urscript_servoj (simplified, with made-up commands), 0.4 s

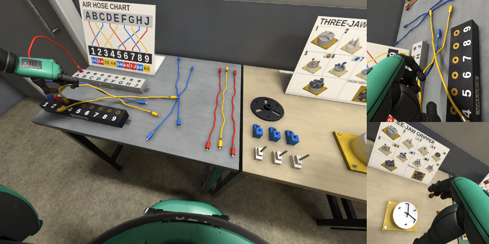R joints 70 124 -26 114 -78 88 -148, 296 -500 423, 1 0 -100, 86 -51 1, 96, tips 15 -12 123, 21 106 124, 4 106 125, -13 107 122, -28 104 102. L joints 16 63 11 88 92 -84 -73, 477 466 127, 22 10 -97, -43 90 0, 25, tips 16 -19 106, 16 -74 107, 6 -44 74, -10 -40 66, -21 -39 59. Torso joints 251. Base. Head 5 48. Camera 127 7 473, 57 6 -82, 8 -100 -1
right: servoj([1.2304, 2.1613, -0.4533, 1.9832, -1.3582, 1.5430, -2.5782])
right: rq_move(0)
right: set_thumb([0.015, -0.012, 0.123])
right: set_index([0.021, 0.106, 0.124])
right: set_middle([0.004, 0.106, 0.125])
right: set_ring([-0.013, 0.107, 0.122])
right: set_little([-0.028, 0.104, 0.102])
left: servoj([0.2805, 1.1024, 0.1939, 1.5433, 1.6134, -1.4616, -1.2668])
left: rq_move(188)
left: set_thumb([0.016, -0.019, 0.106])
left: set_index([0.016, -0.074, 0.107])
left: set_middle([0.006, -0.044, 0.074])
left: set_ring([-0.010, -0.040, 0.066])
left: set_little([-0.021, -0.039, 0.059])
set_torso([0.251])
set_base([0.000, 0.000, 0.0000])
set_head([0.0835, 0.8417])

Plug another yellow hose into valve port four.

right: servoj([1.2321, 2.1627, -0.4534, 1.9844, -1.3572, 1.5434, -2.5781])
left: servoj([0.5514, 1.0051, -0.1181, 1.6047, 1.5283, -1.4825, -0.7676])
left: rq_move(210)
left: set_thumb([0.017, -0.023, 0.106])
left: set_index([0.017, -0.067, 0.107])
left: set_little([-0.021, -0.039, 0.060])
set_base([0.000, 0.000, -0.0002])
set_head([0.0835, 0.8403])
